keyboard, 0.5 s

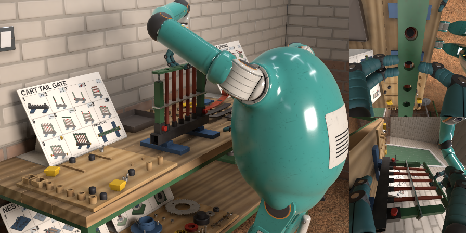R 231 562 1999, -75 -21 -62, 28 -96 -2, 126, tips 0 -75 146, 12 74 147, -12 74 147. L 20 371 1971, 0 100 1, 81 1 -58, 28, tips 0 24 130, 12 -20 130, -12 -20 130. Base. Camera 1523, 0 28 96, 100 1 0

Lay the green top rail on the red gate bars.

L> a1 f3 w2 q1 x15
